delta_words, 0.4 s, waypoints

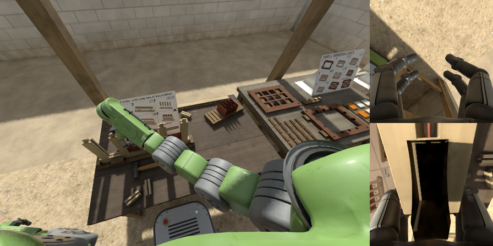R -293 634 355, 1 100 -1, 26 -2 -97, 17, tips 19 -17 146, 18 17 146, -18 17 146, -18 -17 146. L -719 785 -39, -15 99 1, -85 -13 51, 50, tips 18 33 147, 18 -33 146, -18 -33 146, -18 33 147. Base. Head -14 53. Camera 1540, 0 80 61, 100 0 0

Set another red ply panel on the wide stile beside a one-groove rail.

R up 43 away 1 close 10t500506498i500490496m500489497r500511497 L right 0t500500500i500500500m500500500r500500500 B500500500
